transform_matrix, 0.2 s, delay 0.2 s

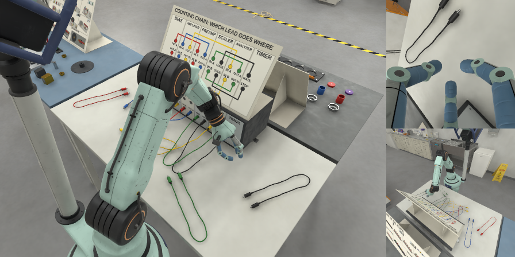R 462 -58 114, 3 -63 -78, 10 78 -62, 30, tips 0 -23 147, 20 12 147, -20 12 147. Base. Camera -130 -355 925, 52 46 -72, 66 -75 0
matrix: -0.995 0.095 0.029 0.462 0.056 0.776 -0.628 -0.058 -0.082 -0.623 -0.778 0.114; gripper: 0.030; thumb: 0.000 -0.023 0.147; index: 0.020 0.012 0.147; middle: -0.020 0.012 0.147
base: 0.000 0.000 0.000

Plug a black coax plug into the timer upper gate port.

matrix: -0.836 0.498 -0.232 0.447 0.542 0.680 -0.495 -0.104 -0.089 -0.539 -0.838 0.116; index: 0.021 0.012 0.147
